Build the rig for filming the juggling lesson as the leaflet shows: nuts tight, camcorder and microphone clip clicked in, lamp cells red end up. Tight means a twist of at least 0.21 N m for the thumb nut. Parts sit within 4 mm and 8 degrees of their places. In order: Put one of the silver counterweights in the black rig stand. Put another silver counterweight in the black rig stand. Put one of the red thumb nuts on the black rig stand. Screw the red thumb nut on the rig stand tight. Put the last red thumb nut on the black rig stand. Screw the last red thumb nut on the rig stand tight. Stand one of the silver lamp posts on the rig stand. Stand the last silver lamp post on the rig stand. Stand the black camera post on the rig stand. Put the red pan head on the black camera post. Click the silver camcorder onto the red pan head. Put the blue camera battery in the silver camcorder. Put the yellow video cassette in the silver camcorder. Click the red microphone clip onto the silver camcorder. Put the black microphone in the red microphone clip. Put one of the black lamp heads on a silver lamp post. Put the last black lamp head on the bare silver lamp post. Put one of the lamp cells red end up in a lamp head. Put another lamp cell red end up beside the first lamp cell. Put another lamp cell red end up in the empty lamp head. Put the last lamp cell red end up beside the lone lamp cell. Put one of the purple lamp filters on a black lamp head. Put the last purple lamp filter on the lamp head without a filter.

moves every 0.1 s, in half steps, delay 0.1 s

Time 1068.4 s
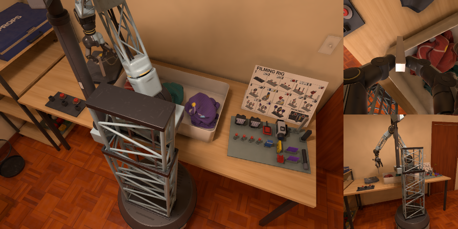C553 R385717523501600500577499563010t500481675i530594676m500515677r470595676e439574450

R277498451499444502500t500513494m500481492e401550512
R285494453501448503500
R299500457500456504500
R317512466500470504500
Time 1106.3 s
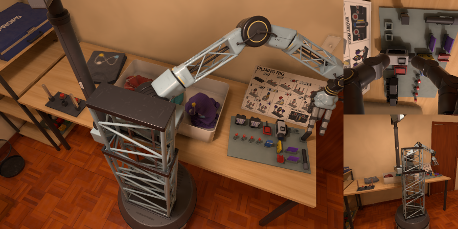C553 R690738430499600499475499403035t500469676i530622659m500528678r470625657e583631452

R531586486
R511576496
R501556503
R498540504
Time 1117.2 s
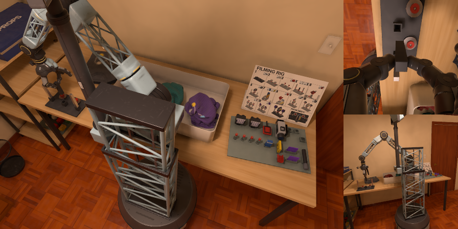C553 R324744494503600504538496592014t500480675i530596676m500517677r470596676e403597456

R500562504
R501540503
R500518500
hold
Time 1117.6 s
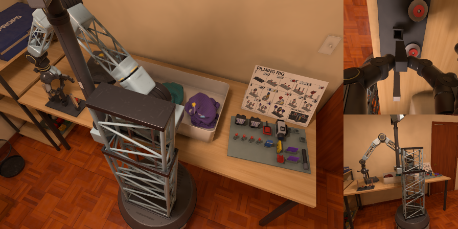C553 R324755494502600504538496592014t500480675i530596676m500517677r470596676e397604459

R500500500
hold
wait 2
R497500501
R493500501
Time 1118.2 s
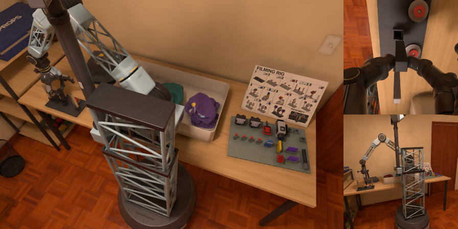C553 R324756494502600504538496592014t500480675i530596676m500517677r470596676e397604459

R488504503499500502500
R483508503
R485512504
R486514502501500503500
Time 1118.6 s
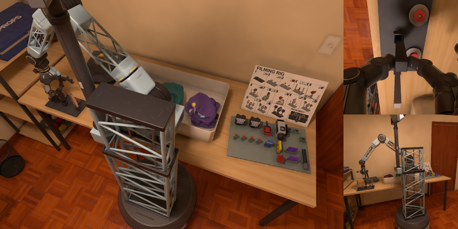C553 R321757495501600503538496592014t500480675i530596676m500517677r470596676e396606460

R493514501
R499510502
R502506501
hold
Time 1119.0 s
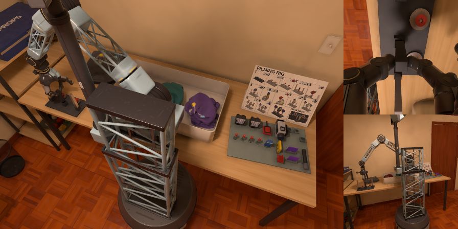C553 R319760495500600504539497592014t500480675i530596676m500517677r470596676e394608461

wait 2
R500498500
hold
R501500498
R500504496
R502506496
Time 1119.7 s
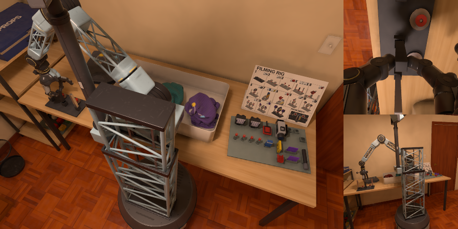C553 R319760495500600504539497592014t500480675i530596676m500517677r470596676e394608461

R501506498
R502506501
R499506502
R500508500
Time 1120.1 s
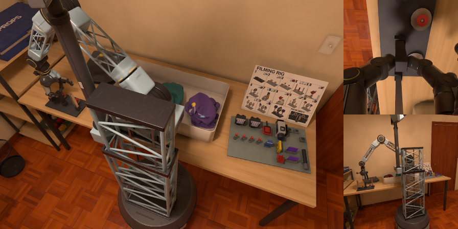C553 R319762495500600504539496592014t500480675i530596676m500517677r470596676e393609461

R502508501
R502510501
R500512500
R500512500
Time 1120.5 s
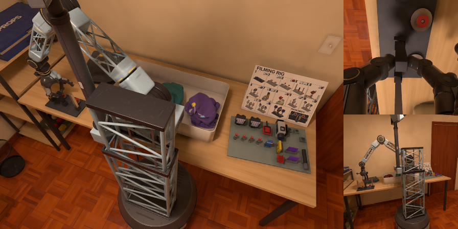C553 R319763495500600504539497592014t500480675i530596676m500517677r470596676e393610461

R500510500
R500508500
R501510498
R500512500
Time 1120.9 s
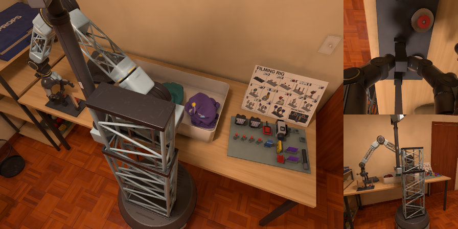C553 R319766495500600504539497592014t500480675i530596676m500517677r470596676e392612462

R500512500
R500510500
R500510500
R500508500
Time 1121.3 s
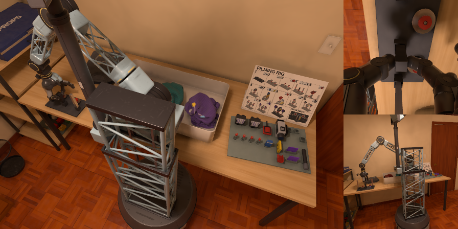C553 R319768495500600504539496592014t500480675i530596676m500517677r470596676e390613462

R500506500
R501504498
R503504499
R503504499
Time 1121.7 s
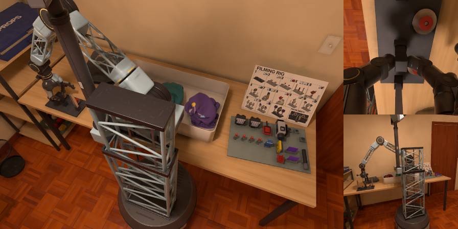C553 R319770495500600504539496592014t500480675i530596676m500518677r470596676e390614462

hold
R500500500
hold
R500500500
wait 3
Rt500508497i500499500m500486494
R500500500t500502499i500499500m500496499
Rt500499500i500501500m500501500
Ri500501500
Rt500499500
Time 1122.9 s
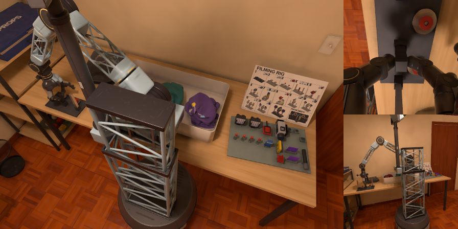C553 R319770495500600504539496592017t500479675i530596676m500519678r470596676e390614462

Rt500499500m500501500
Rt500496500m500503500
Rt500491500i500512494m500508500r500512494
Rt500489500i500519489m500511500r500520489
Rt500490500i500519488m500510500r500520488
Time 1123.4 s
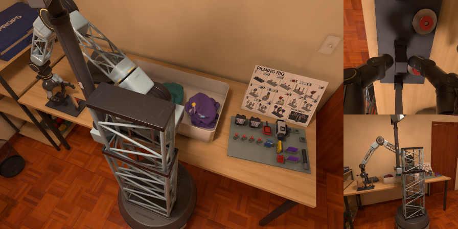C553 R319770495500600504539496592028t500473675i530602673m500525678r470603672e390614462

Ri500516489r500515489
Ri500511492r500509492
Ri500506494r500506494
Ri500503497
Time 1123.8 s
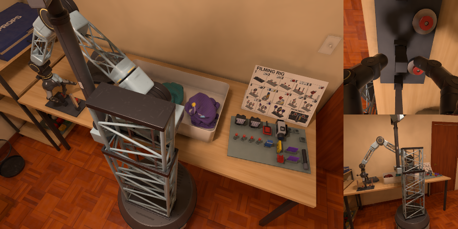C553 R319770495500600504539496592044t500466675i530622659m500533678r470621660e390614462

Rr500503498
hold
hold
hold
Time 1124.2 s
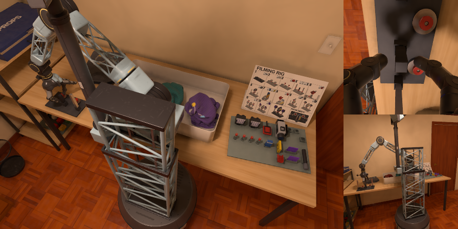C553 R319770495500600504539496592044t500465675i530625657m500533678r470625656e390614462

hold
hold
R503500499
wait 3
R500488500t500497500m500503500
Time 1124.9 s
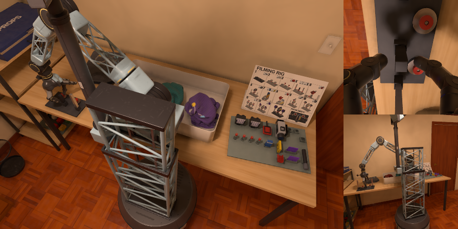C553 R319770495500600504539496592044t500465675i530625657m500533678r470625657e390614462

R502472501t500493500m500507500
R502452501t500490500m500510500
R499436502t500490500m500509500
R496412503
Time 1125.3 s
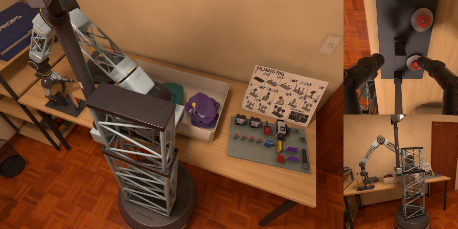C553 R319763495500600504539496592059t500458675i530625657m500540678r470625657e392611461

R504394502
R531384510
R565390522
R615428542
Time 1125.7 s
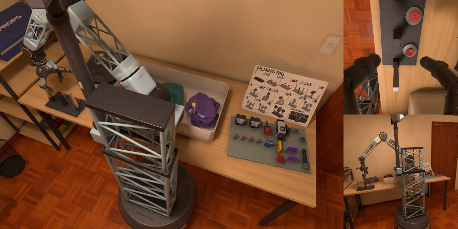C553 R323742497499600504539496592067t500453675i530625657m500544678r470625657e401600457

R660470554498498499500
R690496562
R698498564498498499500
R693498559499498497500
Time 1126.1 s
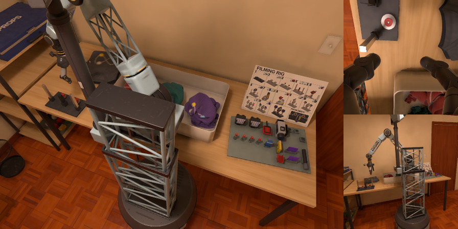C553 R356735508499600504538497593068t500453675i530625657m500544678r470625657e421586459

R683500557497498496500
R673502556497498496500e571474505
R668500556498498499500
R665498550e565480502
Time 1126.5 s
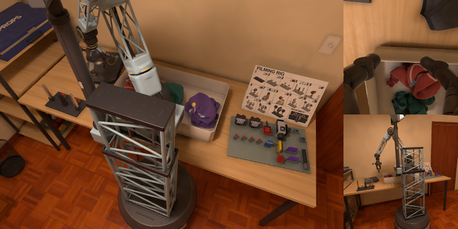C553 R393735519499600503536498593068t500453675i530625657m500544678r470625657e440578461

R663498545501498498500
R663498536499498497500
R661496526
R663494520499498497500
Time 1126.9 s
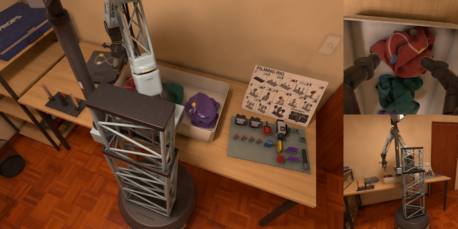C553 R426735527499600502534498594068t500453675i530625657m500544678r470625657e455574462

R662496509
R659500501
R656504493500498500500
R654506485
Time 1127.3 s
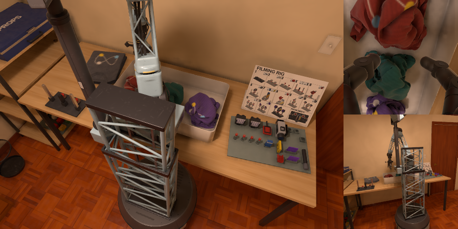C553 R459735529499600502533498594068t500453675i530625657m500544678r470625657e469572461

R651506477
R648504469499500497500
R644500463499498497500
R642498457
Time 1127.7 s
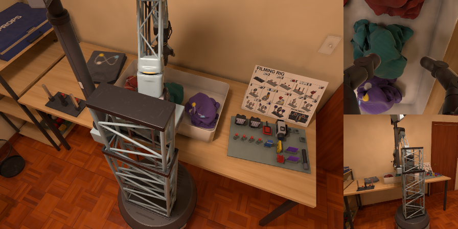C553 R490736524499600502532498595068t500453675i530625657m500544678r470625657e483571459

R640498452499498497500
R639500447
R637502441
R638502439498498499500
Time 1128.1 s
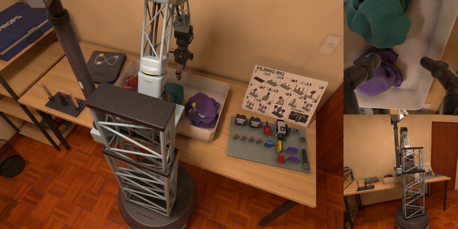C553 R519735513499600502530498595068t500453675i530625657m500544678r470625657e494570454

R638502439
R640500438
R640500434499498497500
R643502429
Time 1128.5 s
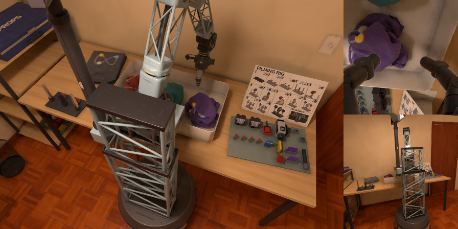C553 R547736500499600501529499596068t500453675i530625657m500544678r470625657e506570450

R645502428499498497500
R652498428
R655496426498498499500
R656500415498498499500
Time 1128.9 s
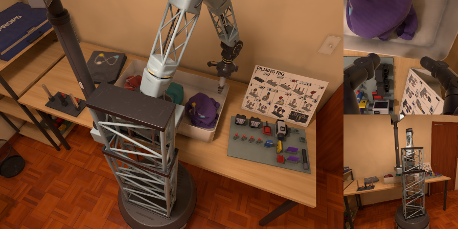C553 R578736485499600501527499596068t500453675i530625657m500544678r470625657e519573446

R658504407
R658502396499498497500
R660498388
R657504385499498497500
